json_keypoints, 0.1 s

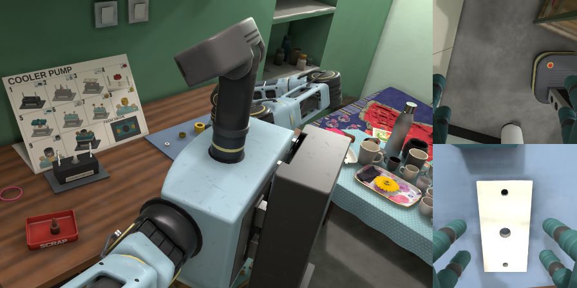R 259 -459 44, 0 0 -100, -89 46 0, 74, tips 18 -45 131, 19 45 131, -19 45 131, -19 -45 131. L 337 471 221, 0 0 -100, 0 -100 0, 112, tips 19 66 131, 19 -66 131, -19 -66 131, -19 66 131. Base. Camera -160 576 811, 32 -78 -55, -89 -44 11
{"right": {"points": [259.8, -458.7, 164.5, 300.9, -480.6, 44.4, 218.0, -437.4, 44.5], "thumb": [18.4, -44.9, 131.0], "index": [18.6, 44.8, 131.4], "middle": [-18.6, 44.9, 131.3], "ring": [-18.6, -44.9, 131.2]}, "left": {"points": [337.4, 470.8, 341.1, 337.2, 404.8, 221.2, 337.3, 536.5, 221.0], "thumb": [18.6, 66.1, 131.0], "index": [18.6, -66.1, 131.0], "middle": [-18.6, -66.1, 131.0], "ring": [-18.6, 66.1, 131.0]}, "base": [0.0, 0.0, 0.000]}

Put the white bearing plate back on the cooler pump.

{"right": {"points": [259.4, -457.7, 162.4, 300.9, -480.1, 42.6, 217.8, -436.8, 42.3], "thumb": [18.4, -44.8, 131.0], "index": [18.6, 44.8, 130.9], "middle": [-18.6, 45.2, 131.3], "ring": [-18.6, -45.2, 131.2]}, "left": {"points": [337.2, 471.0, 341.1, 337.0, 404.9, 221.3, 337.1, 536.6, 221.0]}, "base": [0.1, 0.0, 0.000]}
